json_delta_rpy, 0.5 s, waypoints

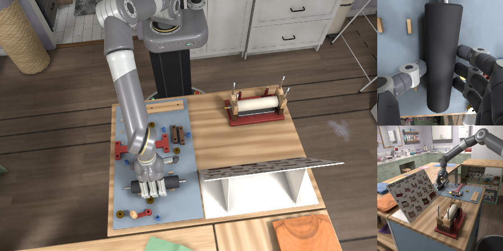R 739 -120 46, 9 0 -100, 100 -1 9, 42, tips 0 -33 175, 30 32 178, 0 32 178, -30 32 177. Base. Camera 1158 -5 1055, -54 4 -84, 13 99 -4

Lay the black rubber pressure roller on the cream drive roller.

{"arm": {"position": {"x": -0.8, "y": 1.9, "z": 16.7}, "grip": 0.17, "thumb": {"thumb_x": 0.0, "thumb_y": 22.9, "thumb_z": -7.5}, "index": {"index_x": 0.0, "index_y": -14.3, "index_z": -3.2}, "middle": {"middle_x": 0.0, "middle_y": -14.3, "middle_z": -3.2}, "ring": {"ring_x": 0.0, "ring_y": -13.3, "ring_z": -3.2}}}
